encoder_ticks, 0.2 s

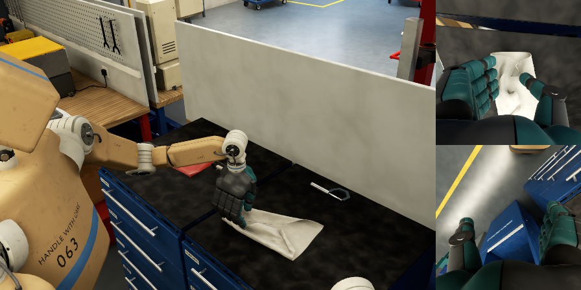R joints 57 16 62 19 -117 -81, 660 -242 179, 0 0 -100, 0 100 0, 156, tips 0 -96 181, 43 93 184, 14 93 184, -14 93 184, -43 93 184. L joints 11 46 98 -133 105 59, 446 465 46, 1 0 -100, 64 77 1, 49, tips 0 39 180, 43 -36 184, 14 -36 184, -14 -36 184, -43 -36 184. Torso joints 743. Camera 522 -673 1001, -10 85 -52, 99 7 -7
2691,2234,2753,2261,719,1132,156,0,-96,181,43,93,184,14,93,184,-14,93,184,-43,93,184,2175,2569,3162,539,3242,2723,49,0,39,180,43,-36,184,14,-36,184,-14,-36,184,-43,-36,184,743

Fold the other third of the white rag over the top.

2691,2234,2754,2261,719,1132,156,0,-96,181,43,93,184,14,93,184,-14,93,184,-43,93,184,2172,2572,3167,545,3241,2726,51,0,40,180,43,-36,184,14,-36,184,-14,-36,184,-43,-36,184,743
